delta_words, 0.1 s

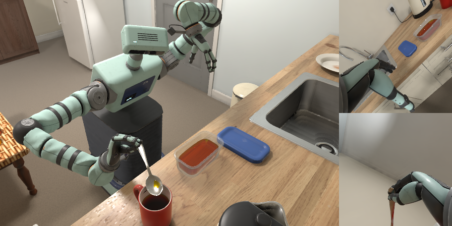R -87 497 513, 88 -32 -34, -28 -95 16, 0, tips 13 35 104, 20 43 106, 4 43 105. L 119 452 898, 0 100 0, -71 0 70, 81, tips 13 10 103, 18 -89 104, 3 -90 105. Camera 616, 0 60 80, 100 0 0

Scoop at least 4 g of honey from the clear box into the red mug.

R left 14 up 15 near 14 tipaway 6 ccw 4 tipleft 2 open 1t504527486i495484492m500487491 L right 0
